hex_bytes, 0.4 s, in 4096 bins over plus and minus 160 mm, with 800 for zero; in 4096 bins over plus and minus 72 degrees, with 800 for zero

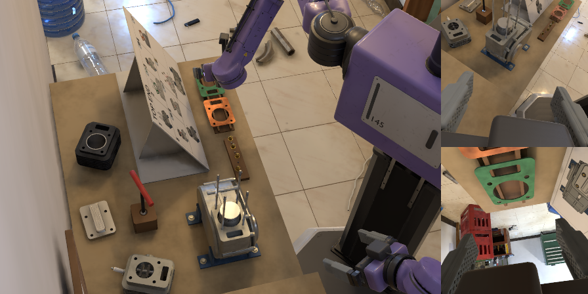R 47 1489 1384, -18 71 68, -97 0 -26, 94. L 313 1237 665, -53 59 61, 75 0 66, 94. Base. Camera 1592, 4 80 60, 100 -5 0

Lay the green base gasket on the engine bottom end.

8DA8028D5800800800000800800800800800800000800800800
